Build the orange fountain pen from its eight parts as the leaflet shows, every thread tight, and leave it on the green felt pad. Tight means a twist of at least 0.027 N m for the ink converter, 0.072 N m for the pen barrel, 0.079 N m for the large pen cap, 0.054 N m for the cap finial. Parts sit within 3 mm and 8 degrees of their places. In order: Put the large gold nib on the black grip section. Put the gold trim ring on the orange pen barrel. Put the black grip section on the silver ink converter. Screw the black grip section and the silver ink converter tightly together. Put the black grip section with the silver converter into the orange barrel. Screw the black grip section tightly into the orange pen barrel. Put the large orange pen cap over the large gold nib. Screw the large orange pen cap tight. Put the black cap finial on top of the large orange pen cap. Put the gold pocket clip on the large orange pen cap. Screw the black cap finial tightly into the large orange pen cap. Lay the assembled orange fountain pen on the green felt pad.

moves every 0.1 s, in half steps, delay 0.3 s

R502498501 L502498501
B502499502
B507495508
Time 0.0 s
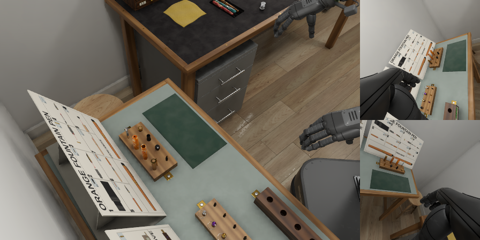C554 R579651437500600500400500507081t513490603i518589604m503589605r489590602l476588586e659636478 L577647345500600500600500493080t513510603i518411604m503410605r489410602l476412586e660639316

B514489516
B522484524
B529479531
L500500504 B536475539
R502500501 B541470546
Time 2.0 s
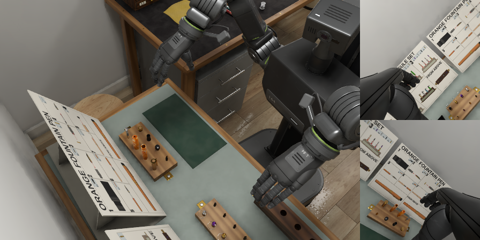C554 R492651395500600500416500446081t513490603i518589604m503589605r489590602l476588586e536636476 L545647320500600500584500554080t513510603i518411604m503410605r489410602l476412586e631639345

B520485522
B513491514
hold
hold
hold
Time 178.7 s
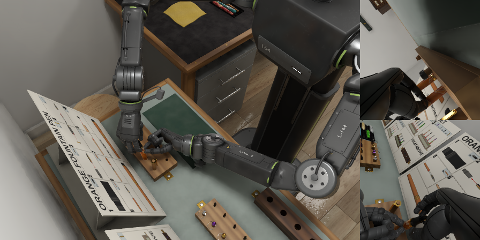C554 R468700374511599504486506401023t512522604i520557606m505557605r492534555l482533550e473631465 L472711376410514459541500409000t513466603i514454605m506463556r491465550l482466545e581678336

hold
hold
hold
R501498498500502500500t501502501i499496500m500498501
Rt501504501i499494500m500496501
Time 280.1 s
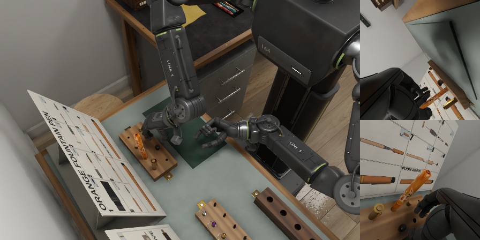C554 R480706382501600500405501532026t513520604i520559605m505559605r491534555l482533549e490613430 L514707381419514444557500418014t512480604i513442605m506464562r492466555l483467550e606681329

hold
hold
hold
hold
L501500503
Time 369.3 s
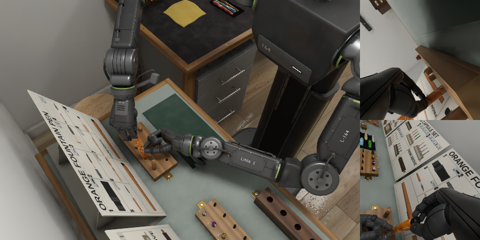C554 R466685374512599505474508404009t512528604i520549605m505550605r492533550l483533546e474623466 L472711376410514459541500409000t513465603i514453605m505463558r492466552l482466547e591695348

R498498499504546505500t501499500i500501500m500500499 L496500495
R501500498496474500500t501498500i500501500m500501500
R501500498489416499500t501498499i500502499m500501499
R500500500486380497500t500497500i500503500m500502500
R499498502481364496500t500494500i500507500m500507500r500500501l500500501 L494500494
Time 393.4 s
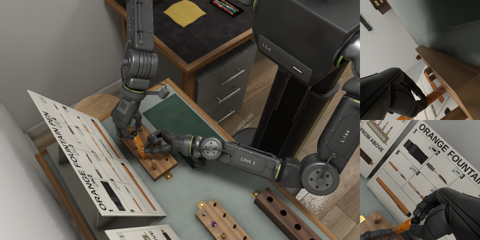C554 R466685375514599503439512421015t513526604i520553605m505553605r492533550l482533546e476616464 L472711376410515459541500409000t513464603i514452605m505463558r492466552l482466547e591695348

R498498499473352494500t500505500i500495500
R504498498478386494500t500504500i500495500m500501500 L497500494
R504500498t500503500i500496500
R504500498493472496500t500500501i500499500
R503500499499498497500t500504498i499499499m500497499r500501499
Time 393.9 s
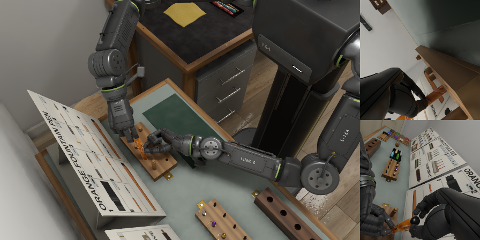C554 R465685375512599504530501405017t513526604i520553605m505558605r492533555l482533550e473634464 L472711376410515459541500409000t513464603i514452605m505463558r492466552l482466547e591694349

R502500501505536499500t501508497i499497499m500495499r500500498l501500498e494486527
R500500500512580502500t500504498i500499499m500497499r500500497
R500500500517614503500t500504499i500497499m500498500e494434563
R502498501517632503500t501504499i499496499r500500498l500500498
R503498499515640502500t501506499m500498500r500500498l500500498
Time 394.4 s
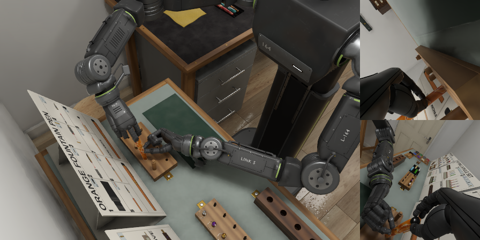C554 R465685374514599502552494415013t513529604i520551605m505556604r492534555l482533550e473638460 L472711376410514459541500409000t513464603i514452605m505463558r492466552l482466547e591694349

R505498499515642502500t502508498i499495499r500500498e521388487
R504498498515642502500t502509497m500498499r500500498l500500498 L495500493
R501498498517640503500e526434439
R498498499511612504500t501503499i499498499m500499500l500500499
R497498498507572504500t500499501i499500500m500500501r500500501l500500501
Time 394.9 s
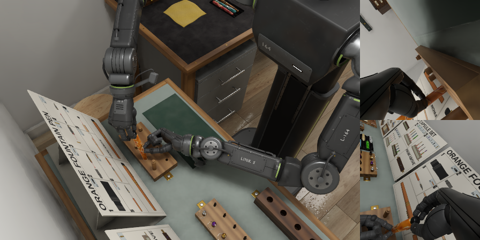C554 R465685375513599504472507404011t512529604i520551605m505553604r492533551l482533546e474622467 L472711376410514459541500409000t513464603i514452605m505463558r492466552l482466547e591694349

R498498499499502502500t500498501i500501500m500501501
R500500500491438500500t501498500i500502500m500503500
R500500500485390498500t501498500i500503500m500504500
R499500502480368498500t501496500i500504500m500505500
R496498500478360499500t500495500i500504500m500502500r500500501l500500501
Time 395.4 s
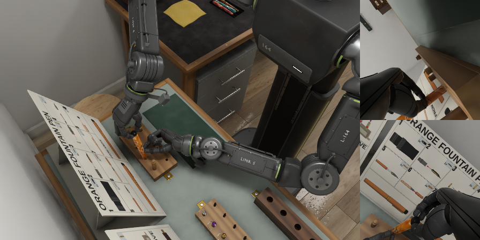C554 R465685375514599502420512441013t511528604i519552605m505553605r492533551l482533546e477613460 L472711376410514460541500409000t513464603i514452605m505463558r492466552l482466547e590694348

R496498500476356498500t500495500i500503500r500500503
R497500498476352498500t500496500i500502500l500500502
R499500497475352495500m500501500r499501503l500500502e503586435
R504500498478380494500l500500503
R504498498482424495500m500501501l500500502 L497500494
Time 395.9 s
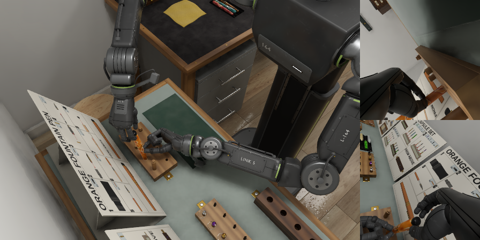C554 R465685375513599504488506401022t512523604i520557605m505558605r492533552l482533547e473627468 L472711376410515459541500409000t513464603i514452605m505463558r492466552l482466547e591694348

Rr500500501
hold
hold
hold
R501498503500498500500
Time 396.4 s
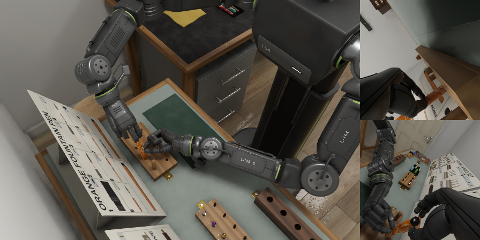C554 R465685374513599501556494418026t512521604i520558605m506559605r491534555l482533550e474638459 L472711376410515460541500409000t513464603i514452605m505463558r492466552l482466547e591695348

R500498504500496500500
R499498506
R500498504t501502500i500497500m500497500
R501498503502500501500t501504500i500495500m500494500
R502498501502502501500
Rt500504501i500495500m500494500
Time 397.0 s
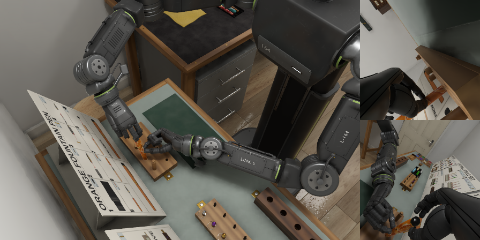C554 R465685375513599501559493419026t512521604i520558605m506559605r492534556l482533550e474638459 L472711376410515459541500409000t513464603i514452605m505463558r492466552l482466547e591695348

R501500498500504500500t500503500i500495500m500499499
R501500498500504500500t500503500i500495500m500500499
R502500501502510501500t500505500i500495500
R502498501504534500500i500499500
R502498501508562502500t500504500e493472549
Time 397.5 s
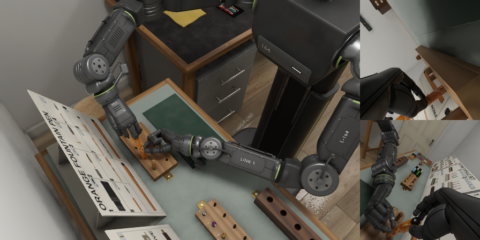C554 R465684375513599501558494419015t513525605i520552605m506553606r492534556l482533550e474638459 L472711376410515459541500409000t513464603i514452605m505463558r492466552l482466547e590695348

R501500498511586501500t500504498i499496498m500497499r500500499 L495500493
R503500499512596502500t501509496i499492497m499494498r500500497l501500498
R503498499511602501500t502514494i498489496m499492497e501432535 L497500494
R501498498511598501500t503517493i498489496m499492497
R501498498505572499500r500500498l501500498 L495500493
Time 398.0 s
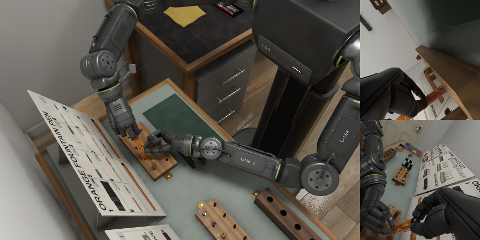C554 R465684375512599502535498406010t512529605i520550606m506554605r492534556l482533550e473635465 L472711376410515460541500409000t513464603i514452605m505463558r492466552l482466547e591694348

R501498498503542499500r500500498
Rt502515494m500493497r500500498l500500498
Rt501508498i499496499m500495498r500500498l500500498
Rt500502500i499499500m501497499r500500498
Rt500501500m501498499r500501499l500501499
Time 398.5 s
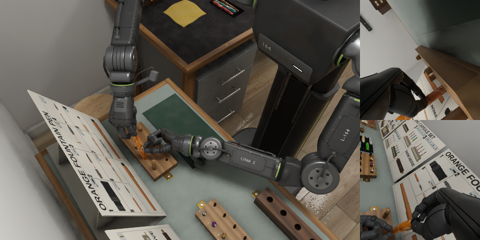C554 R465684375513599501480504402004t513532603i520546604m505552604r492534552l483533547e473624470 L472711376410514460541500409000t513464603i514452605m505463558r492466552l482466547e591694349

R501500498t500503499i499498499
Rt500505498m500497499
Rt501506498i499497499m500496499
Rt501507498r500501499
Rt501508497i499496498m499495498
Rt501509496l500501499
Rt501510496i499495498m499494497
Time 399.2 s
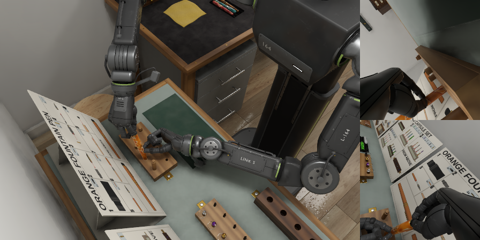C554 R465683375513599501477504403001t513534603i519545604m506551605r492535549l482534545e473623469 L472711376410514460541500409000t513464603i514452605m505463558r492466552l482466547e591694349

Rt502511495r500501499
Rt502512495i499494498m500493497l500500499
Rt501509496i499496498m500495497l501500500
R500506500t501499500i500504500m501500499r500500501l500500501
Rt500489502i501512501m501506501r500498505l501499505
Rt500486502i501514501m501507501r500499504l500499504
Rt499484502i501512501m500507501l500499502
Ri500505500m500503500r500500502l500500501
Rt500497500l500500501
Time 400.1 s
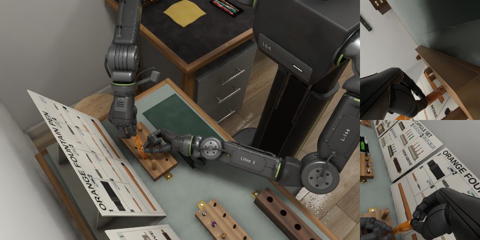C554 R465684375513599501477504403008t513532603i520551605m505554605r492535551l482534547e473623469 L472711376410514460541500409000t513464603i514452605m505463558r492466552l482466547e591694349

hold
Rr500500501l500500501 L497500494
Rr500499502l500499502
R501500498498480499500
R502502497494450499500 L495500493
R502502497489420499500
R500504496488402498500
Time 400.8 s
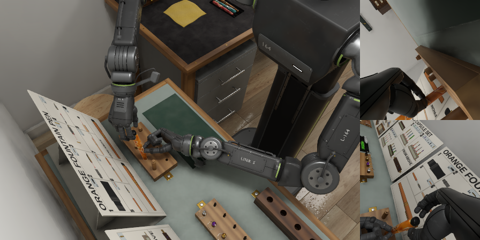C554 R465684375513599501477504403026t513520604i520559605m506559605r492534555l482533550e473623469 L472711376410514460541500409000t513464603i514452605m505463558r492466552l482466547e591694349

R500504496486396497500 L497500494
R502502497486394497500e507550431 L497500494
R505502496486412497500
R505500496489442499500 L495500493
hold
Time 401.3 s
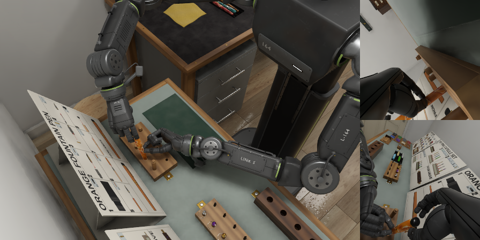C554 R465685375513599503530499405026t513520604i520559605m506559605r492534556l482532550e473634466 L472711376410514460541500409000t513464603i514452605m505463558r492466552l482466547e591694349

L496500495
hold
hold
R500500500 L497500494
R498502503498500499500
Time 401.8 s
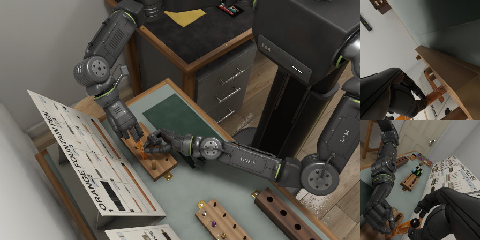C554 R465685374513599501559493419026t513520604i520559605m506559605r492534556l482532550e474638458 L472711376410515460541500409000t513464603i514452605m505463558r492466552l482466547e591695348

R495502504495502497500
R495504504
Rt500502500i500498500m500498500
Rt500504500i500496500m500495500
R500500500500502500500t500504500
Rt500504500i500496500m500495500
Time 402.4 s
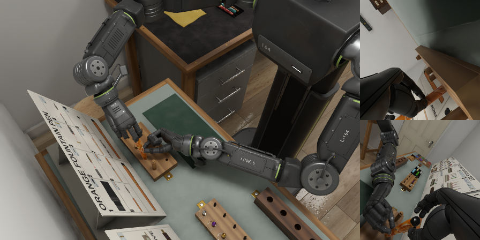C554 R465685375514599499558491419026t513520604i520559605m506559605r492534556l482532550e474639459 L472711376410515459541500409000t513464603i514452605m505463558r492466552l482466547e591695348

R502498501500504500500t500503500i500496500m500495500
R503498499500504500500t500503500i500496500m500495500
R503498499503510499500t500503500i500496500m500495500
R503500499505534499500t500504500i500496500m499500500
R502500501510562499500t499500500i500499500m500499499 L495500493
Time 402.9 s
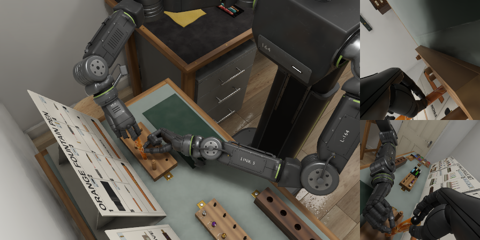C554 R464685375515599499557491418015t513525604i520553605m506552605r492534556l482532550e474639459 L472711376410515460541500409000t513464603i514452605m505463558r492466552l482466547e591695348

R502500501512586500500t501507498i499498499m500496498r500500499l500500499e492460558
R502498501514596499500t502513496i499495498m500492497r500500497l501500498
R503498499514600499500t503518493i498492497m499490496 L497500494
R504498498513596498500l501500498
R503498499507572499500t504517494i498491497m499489495r500500498l501500498
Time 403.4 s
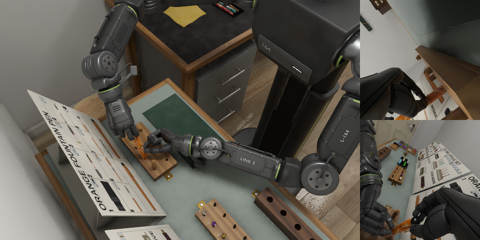C554 R464686375514599500528496404010t512527604i520550605m506550605r492534555l482532550e473636465 L472711376410515460541500409000t513464603i514452605m505463558r492466552l482466547e591694348

Rr500500498 L495500493
Rt505511497i499494498m500492497r500500498l500500498
Rr500500498l500500498
R501498498t506513496i499494498m500491496r500500498l500500498
R501498498500502500500t507516494i498493497m500490495r500500498l500500498 L497500494
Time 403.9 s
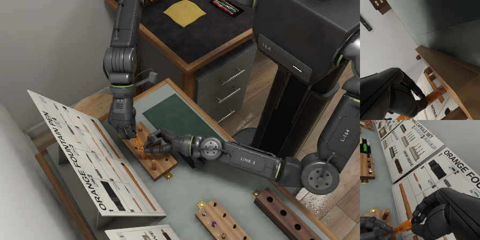C554 R465686375515599499478502402008t510529604i520549605m505549605r492534552l483532547e473625470 L472711376410514460541500409000t513464603i514452605m505463558r492466552l482466547e591694349

Rt507518494i498492497m500489495r499501498
Rl500501499
hold
R503498499501502498500t507519493i498491497m498488494r500501499
R503498499503512499500t507520492i498490496l500501499e502482492
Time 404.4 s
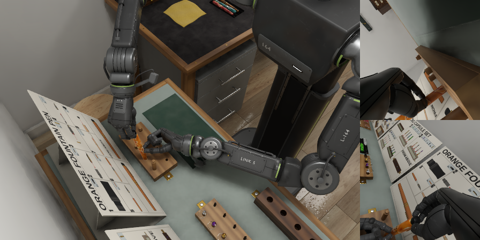C554 R465686375515599499477502403008t511529604i520549605m506549606r492534549l483533544e473625470 L472711376410514460541500409000t513464603i514452605m505463558r492466552l482466547e591694349

R503498499504524500500r500501499
R501498498506534501500r500501499
R501498498506538501500
R500498500504530500500t508519492i497489495m501491495r500501499l500501500
hold
hold
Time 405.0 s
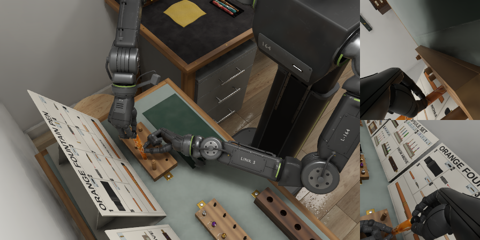C554 R465686375515599499468504405006t511530604i521549605m504547605r492535547l482534543e474622469 L472711376410514459541500409000t513464603i514452605m505463558r492466552l482466547e591694349

hold
Ri496487495
hold
R501498498
hold
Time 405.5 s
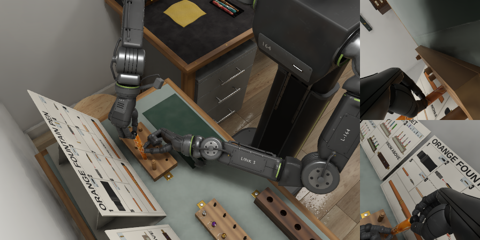C554 R465686375515599499456506411007t512530604i521551605m506547605r492536547l482535543e474619468 L472711376410514459541500409000t513464603i514452605m505463558r492466552l482466547e591694349

R501498498503514499500
R501498498505536499500
R501498498507544499500e509472475
R501498498504534500500
hold
Rt509520491
hold
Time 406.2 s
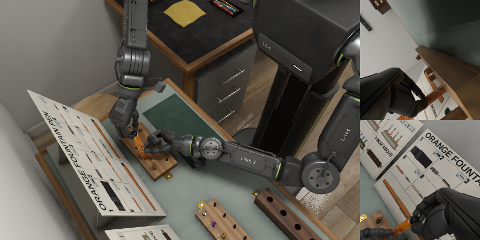C554 R465685375515599499442508419007t511529604i520550605m506547605r492536547l482535543e475617466 L472711376410514459541500409000t513464603i514452605m505463558r492466552l482466547e591694349

hold
hold
R502500501503514499500
R502498501504526500500
R502498501504526500500
hold
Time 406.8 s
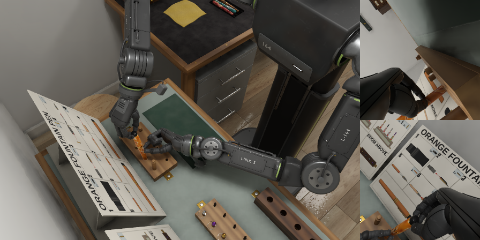C554 R465685375515599499438508422007t511529604i519550605m506546604r492536547l482535543e475615465 L472711376410514459541500409000t513464603i514452605m505463558r492466552l482466547e591694349

Rt510521491
R500500500
hold
hold
Rt506511497i499494498m499495498 L498500496t500498499i500503499
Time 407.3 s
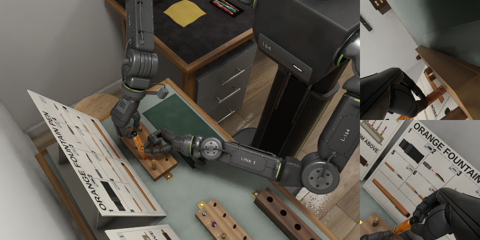C554 R465685375514599499430509430008t511529604i519550605m506547605r492536547l482535543e476614463 L472711376410514459541500409000t513464603i514452605m505463558r492466552l482466547e591694349

Rt500501500i500501500m500500501 L501500498t500501500i500501500
Rt500499500m500501500 Li500499500
R502496501t501499500i500502500m500502500 L501498498499498502500t500502500i500498500
R500482500t501499500i500502500m500503500 Lt500503500i500497500
R495462504t501501500i499500500m500501500 L503498499t500504500i500497500
R479448520501494503500t501495499i500505500m500507500r500499501l500499501 L510498503t500510501i499493500m500500501r500500501l500500501
R460442542501486507500t501497500i500503500m500505500l500500502e501482551 L519498506i499493500m500500502r500500502
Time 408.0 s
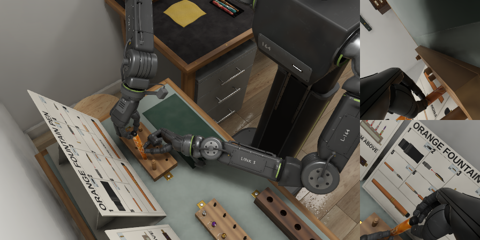C554 R464685375515599499429510430011t510526604i519551605m506548605r492536547l482535543e476614463 L472711376410514459541500409000t513465603i513451605m505463558r492466552l482466547e591694349

R442450566499478513500t501492500i501508500m500510500r500498505l500498504 L526498510t500507502i499493501m500501503l500500501
R430462582498472515500t501497500i501503500m499504500r500500504l500499503 L527494513498500499500t500506501m500500502r500500502l500500501
R429472588499470518500t501496500i501504500m499505500r500499503 L516478509497500498500t500505501m500500502l500500501
R429476584500472516500i500502500r500500502l501499502 L502460508492502498500l500501502
R442482570499476513500l501499503e505514565 L493448505490502497500t500505500i500497500
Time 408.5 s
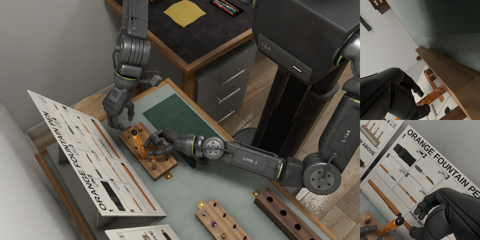C554 R459677379512599500433508426021t512522604i519556605m506555605r492535549l482534545e476611470 L474711376410514459542500409009t513475604i513443605m505463560r492466554l482466548e593695350

R454486552499482511500r500500502 L491450504489502496500
R475492532 L494462503
R489494515500494504500r500500502l500500501 L499476502
hold
hold
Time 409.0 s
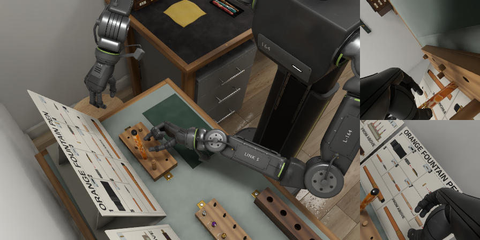C554 R446673394502600500447501415029t512518604i520560605m505560605r492534553l482533549e476614486 L475704378410513458541495409018t513482604i513439606m506463562r492466555l482467550e591691344

Rr500500501
hold
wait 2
R504496500
R506496501
hold
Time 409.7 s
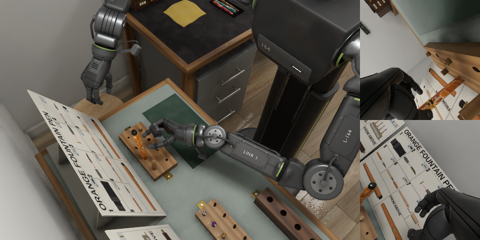C554 R444672396500600500449500414029t512518604i520560605m505560605r492534555l482533550e477615488 L474701378410513459541493409019t512483604i513438606m506463562r492466555l482467550e589688342

hold
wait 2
L490498494499500502500
L475498488
L466498483
L466500483501500503500
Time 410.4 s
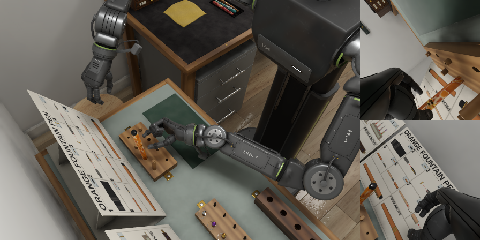C554 R444672397500600500449500414029t512518604i520560605m505560605r492534555l482533550e477614488 L474702378410513459541493409019t512483604i513438606m506463562r492466555l482467550e589688342

L477500487
hold
hold
hold
hold
